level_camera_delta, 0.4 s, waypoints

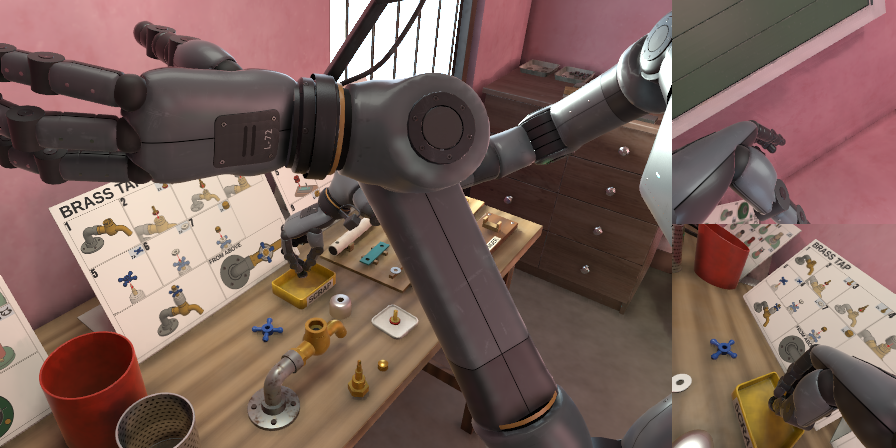R -64 654 847, -1 100 -1, -99 -1 10, 0, tips 17 38 123, 24 54 124, 6 51 124, -14 42 57. L -157 96 331, -86 -17 49, 49 2 87, 96, tips 17 13 122, 29 -106 123, 6 -107 125, -18 -107 121. Base. Camera 721, 0 55 84, 100 0 0

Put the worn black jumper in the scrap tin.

R500516500500499501501t500503499i500498499m500498499r500500501 L500500501 B500500500
